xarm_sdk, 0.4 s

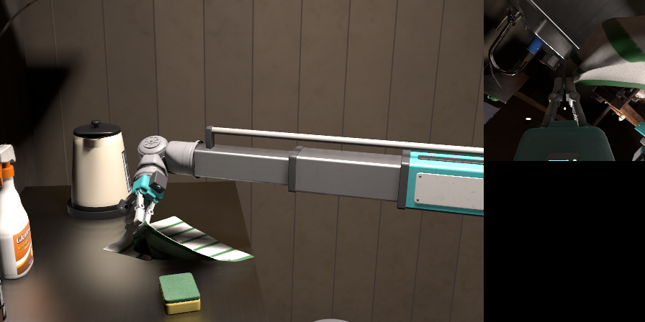R 525 -690 1036, 71 56 -42, -66 35 -66, 2. Camera 1208 135 1486, -73 -61 -30, -64 77 0
arm.set_servo_cartesian([525.4, -690.0, 1035.7, -122.4, 38.3, -73.2])
arm.set_gripper_position(29)

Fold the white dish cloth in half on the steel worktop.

arm.set_servo_cartesian([525.5, -689.6, 1035.9, -122.4, 38.3, -73.4])
arm.set_gripper_position(61)
